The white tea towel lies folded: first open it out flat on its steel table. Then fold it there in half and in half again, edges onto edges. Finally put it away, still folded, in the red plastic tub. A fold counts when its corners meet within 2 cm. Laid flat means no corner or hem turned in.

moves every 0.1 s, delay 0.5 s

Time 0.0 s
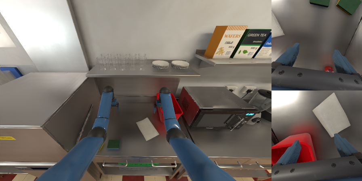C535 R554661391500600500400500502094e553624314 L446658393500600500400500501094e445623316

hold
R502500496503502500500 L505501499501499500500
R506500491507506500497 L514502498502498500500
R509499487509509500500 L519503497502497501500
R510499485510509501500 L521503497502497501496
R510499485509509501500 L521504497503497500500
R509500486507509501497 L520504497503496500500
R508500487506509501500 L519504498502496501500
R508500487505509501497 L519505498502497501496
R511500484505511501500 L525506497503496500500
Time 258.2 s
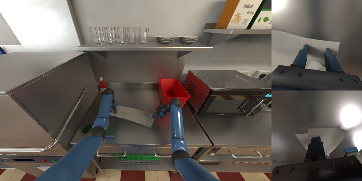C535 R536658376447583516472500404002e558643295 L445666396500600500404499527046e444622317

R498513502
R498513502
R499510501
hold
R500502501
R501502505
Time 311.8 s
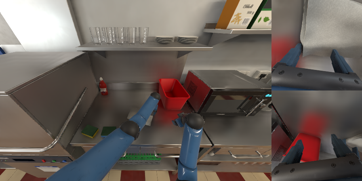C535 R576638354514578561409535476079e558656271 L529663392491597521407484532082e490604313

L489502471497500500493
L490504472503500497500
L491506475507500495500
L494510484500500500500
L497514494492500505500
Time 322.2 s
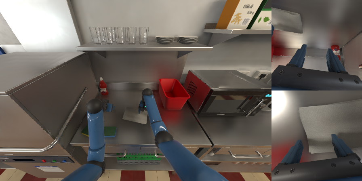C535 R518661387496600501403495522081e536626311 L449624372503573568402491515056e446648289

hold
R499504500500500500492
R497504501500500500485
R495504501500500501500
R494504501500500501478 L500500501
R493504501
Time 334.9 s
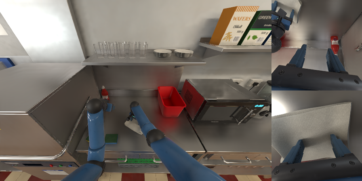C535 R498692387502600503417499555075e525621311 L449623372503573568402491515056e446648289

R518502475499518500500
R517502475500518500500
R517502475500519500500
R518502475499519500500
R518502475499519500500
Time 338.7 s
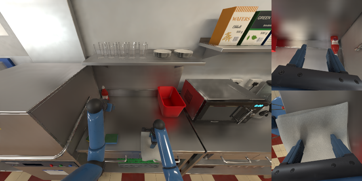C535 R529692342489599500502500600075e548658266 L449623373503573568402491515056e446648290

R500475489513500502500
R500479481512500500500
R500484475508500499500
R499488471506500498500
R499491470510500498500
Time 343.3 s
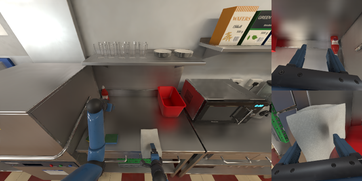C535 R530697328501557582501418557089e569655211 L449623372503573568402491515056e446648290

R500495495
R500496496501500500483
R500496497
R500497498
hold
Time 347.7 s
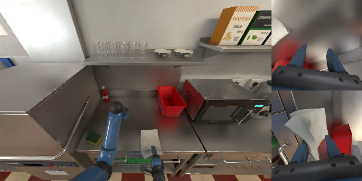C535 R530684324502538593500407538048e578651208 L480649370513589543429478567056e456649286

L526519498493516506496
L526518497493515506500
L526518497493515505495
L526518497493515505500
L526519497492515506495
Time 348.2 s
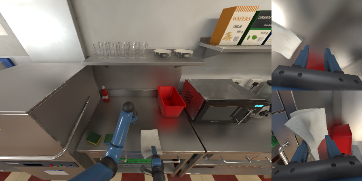C535 R530684324502538593500407538048e578651208 L495661368512596526455482587042e462646289

L526519498492515506500
L524517498493514505500
L515510498496509503500
L505502499
R499500500501500500500
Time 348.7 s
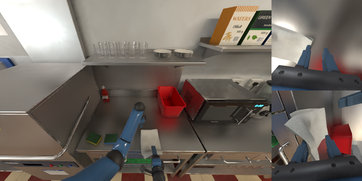C535 R530684324502538593500407538048e578651208 L510672367505599509484492598028e470640294

hold
hold
hold
L511506497497498500508
L522512494495496500515
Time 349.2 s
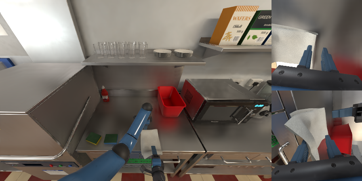C535 R529684324502537593501407537048e578651208 L518678366500600500502500600028e478633298

L524513493495496499500
L520513494495497499500
R500499499 L511515496497498500500
L503516499
L500516500
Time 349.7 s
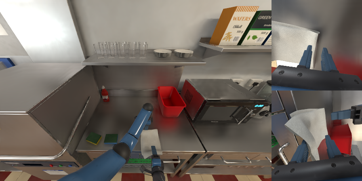C535 R530684324502537593500407537048e578651208 L522680365500600497499503600028e479632299

L500514500500500499489
R500500500 L500509501
L499502502499500500481
L500499504
L500499504500500500476
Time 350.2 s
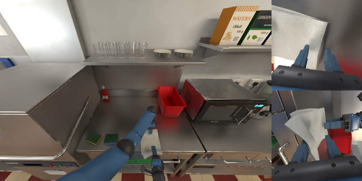C535 R529684324502537593501407537048e578651208 L529688363500600491495509599043e484627302

L499499504
L499499504500500500492
L500499505
L500500504501500500512
L500499505506500500500
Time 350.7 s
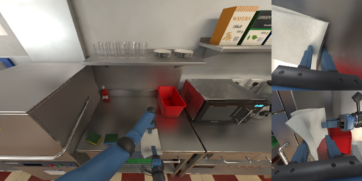C535 R529684324502537593501407537048e578651208 L529691364501599490495510599019e484624303

L500498506510500501519
L499497505507500501500
L499496504502500500512
L500495504
L500496505
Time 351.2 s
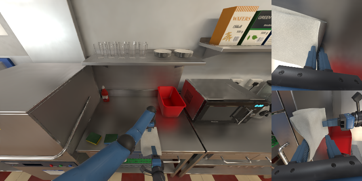C535 R529684324502537593501407537048e578651208 L528691366501600492495508600010e485622305

L500498507
L499499510500500500503
L499500511
L499503510
L500506508501500499500
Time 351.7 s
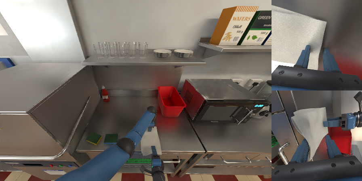C535 R530684324502537593501407537048e578651208 L528689369500600500495500600037e484625303

L500505506502500499500
L500493502501500500500
L498481498
L491476493499502500500
L481476487499503501503
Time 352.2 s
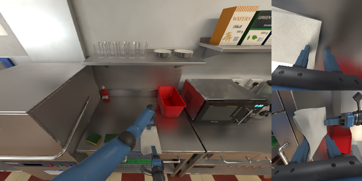C535 R530684324502537593501407537048e578651208 L528690374500600500495500600040e485618308

L472475481500503501500
L467475478500504500500
L477483484
L491494494
hold
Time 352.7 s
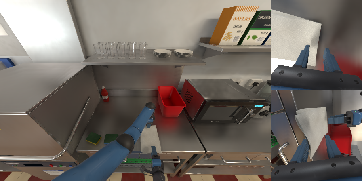C535 R529684324502537593501407537048e578651208 L525683373500600500497500600040e483622306

hold
L500500500
hold
hold
hold
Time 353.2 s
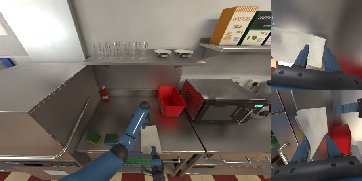C535 R530684324502537593500407537048e579651208 L515674366501600501501499600043e476634299

hold
hold
hold
R499502495 L513508492500501500508
R499504490500500500503 L526516483500501500517
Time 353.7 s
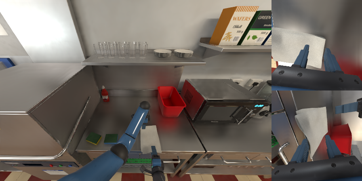C535 R530684324502537593500407537048e578651208 L515674366500600500501500600043e476634299

R501505488 L531518480
R501505489500500500505 L528517483500500500514
R500507493 L518516489
R499508497500500500504 L508516495
R499509499 L502515498
R499509500500500500503 L500514499
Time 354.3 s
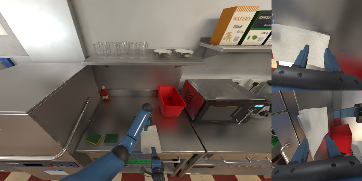C535 R529685322502537593501407537048e581650208 L520678363500600500502500600047e479635296

R500509500 L500514500
R500509500 L500513500
R500505500 L500508500
L500503499
L499502496
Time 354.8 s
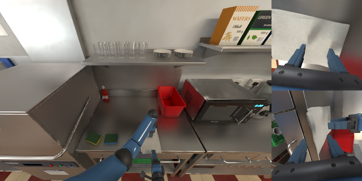C535 R529689318502537593501407537057e584649209 L529687357500600500502500600061e481636293

L499501493
R501500500 L500501491
L500501491
R500500499 L500501491
L499502491
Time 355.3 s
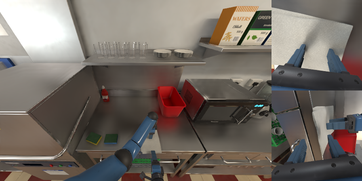C535 R529692319502537593501407537060e583650210 L529692358500600500502500600061e481636293

L499501494
hold
hold
hold
hold
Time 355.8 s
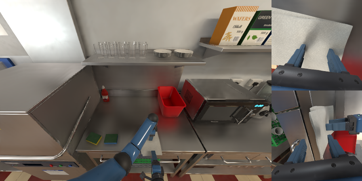C535 R529692319502537593501407537060e583650210 L529692353500600500502500600061e480639290

hold
R500499501
hold
hold
hold
R501500507
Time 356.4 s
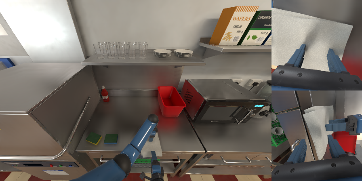C535 R529692318502537593501407537060e583650210 L529692352500600500502500600061e480640289

R501500514502500500500
R500500516
R500499515502500500490
R500496508
R500494501501500500482
R500493498
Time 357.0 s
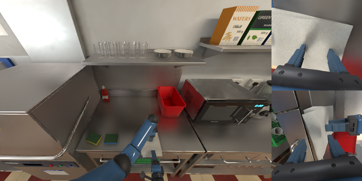C535 R530692320502537593501407537060e581650209 L529692352500600500502500600061e480640289

R500493498500500500483
R499494499
R500496499500500500491
R500498498
R500500498500500500491
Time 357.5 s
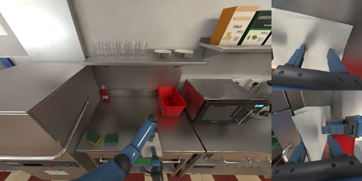C535 R530691326502534594501406534051e577652209 L529692352500600500502500600061e480640289

R500502498
R500503499500500500493
R500504499
R500504499500500500495
R500503498
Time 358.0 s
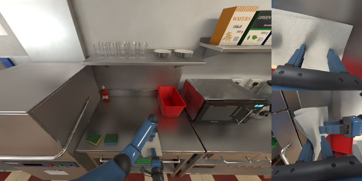C535 R530688325502534594501406534025e578651209 L529692352500600500502500600061e480640289

R500502498
hold
hold
hold
L498483502
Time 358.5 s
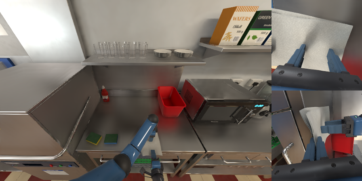C535 R530690324502534594501406534007e578651209 L529692352500600500502500600061e480640289

L494465504500499500500
R500498501 L486460508504496498500
R499496501499500500500 L477464510507492495500
R499495500 L470467511509489493500
R499495500499500500500 L465468513511488493500
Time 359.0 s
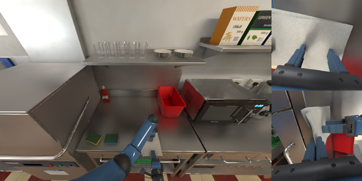C535 R530691323502534594501406534007e579651209 L528691352500600500502500600061e480640289

R500495501499500500500 L465470513511488493500
R501493502499500500500 L465470513511488493500
R501492502498500500500 L465471512511488493500
R500491503 L465472511510487493500
R499489504498500500500 L465474510509486493500
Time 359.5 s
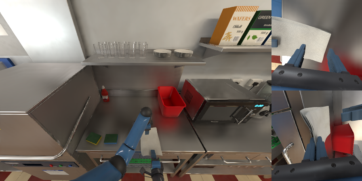C535 R529689324502535594501406535007e578651209 L517671357508599513488488599061e474643288

R500487505496500500500 L464475509508485493500
R500485505496500500500 L464476508507485494500
R500484506496500500500 L464477507506485494500
R501483507496500500500 L464478506506484494500
R500482508496500500500 L463477506507484494500
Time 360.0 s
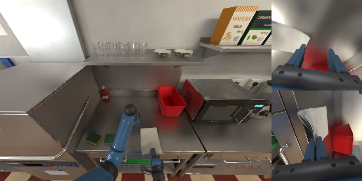C535 R529685325502538593501407538007e577651208 L498654364516592535462473588061e463648285

R500482509496500500500 L462476506507486495500
R500481510495500500500 L461476506507487496500
R500480512495500500500 L461476506507488496500
R500480513495500500500 L460476505507488497500
R500479513495500500500 L459476505507488498500
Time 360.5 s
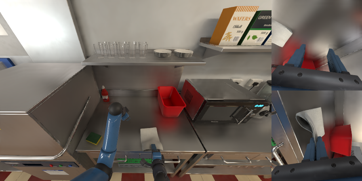C535 R530676328501545589501411545007e573653209 L477641368514584552435469569061e456650285

R500480512495501500500 L462477504507489498500
R500488508 L477486502505493499500
L493495501
L500499500
R501500499 L501500499500500500500
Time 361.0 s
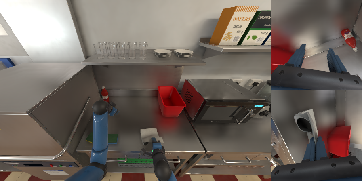C535 R530666335501553585501415553007e565657215 L455628371506576565418467546061e449649287

hold
hold
hold
R500501499499499500500
R501504497493500500500
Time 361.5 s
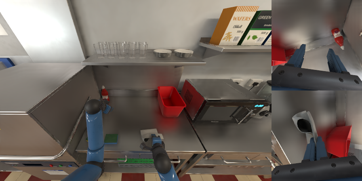C535 R530661337502556583501417556007e561659222 L447623372502572570414466537061e445648289

R501508495488501500500
R500511493485500500500
R499512492485500500500
R499513491485500500500
R500515490486500500500 L500499500
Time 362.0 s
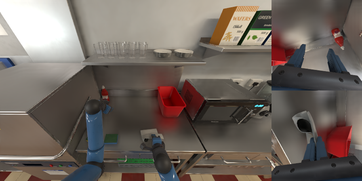C535 R530662337501557582501418557007e561659222 L447623372502572570414466537061e445649289

R500516489486500500500
R500515489487500500500
R500509493492500500500
R500503498
hold
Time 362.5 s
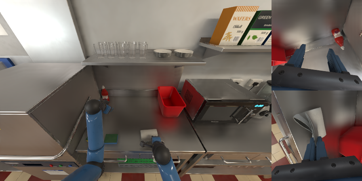C535 R530669333501577564501436577007e557660229 L447623372502572570414466537061e445649289

hold
hold
hold
hold
R500486512
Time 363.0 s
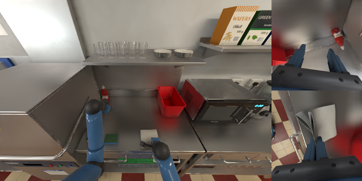C535 R530674329501586552501448586007e555661233 L447623372502572570414466537061e445648289

R500472525499500500500
R500466531
R500467531499500500500
R499468532
R500469534
R500469536502500500500
R500470538504500500500
R500471538504500500500
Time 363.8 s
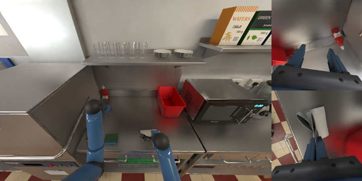C535 R530664338501586551501449586007e549661248 L447623372502572570414466537061e445648289

R500470538503500500500
R500468536504500500500
R500466534504500500500
R501463532504500500500
R502461530505499500500
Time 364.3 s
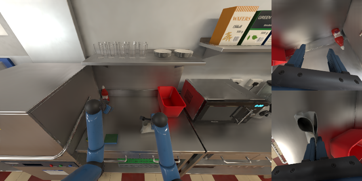C535 R530647358501585553501447585007e543655274 L447623372502572570414466537061e445648289

R503461529505499500500
R503462529504500500500
R506462529504500500500
R512463527504500500500
R519465525
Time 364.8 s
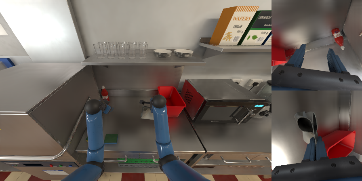C535 R530629378501581558501442581007e540643294 L447623372502572570414466537061e445648289

R525468524
R531474521500500500500
R536481518499500500500
R541490516498500500500
R545495514498500500500
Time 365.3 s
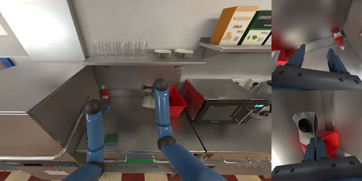C535 R534608394501577564501436577007e541628311 L447623372502572570414466537061e445648289

R546498512498500500500
R546499512498500500500
R544500511498500500500
R541500509498500500500
R538500507498501500500
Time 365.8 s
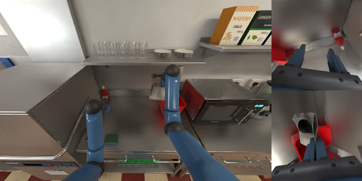C535 R552596406501578562501438578007e551614321 L447623372502572570414466537061e445648289

R535500505498501500500
R533500505498500500500
R530500504
R519500502
hold
